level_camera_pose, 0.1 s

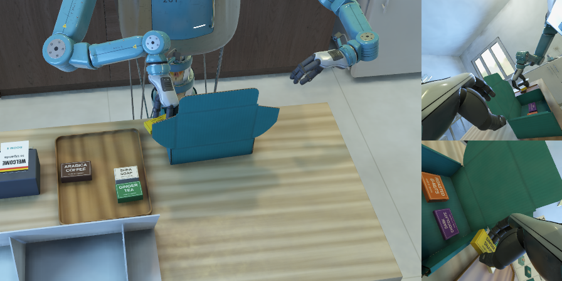R -80 1301 1288, -26 95 -16, 52 0 -86, 33, tips 15 22 125, 22 70 125, 4 71 125. L 316 1213 1390, -68 71 -20, 54 66 52, 47, tips 15 -15 125, 21 -78 126, 4 -78 125. Base. Camera 2222, 4 73 68, 100 -5 0
R480825572474595484552500414033t500500500i500500500m500500500 L579803598432571480554566552047t500500500i500500500m500500500 B500500500

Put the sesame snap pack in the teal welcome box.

R493825577471595490535501406019t505541483i498471489m500483494 L579803598432571480554567552047
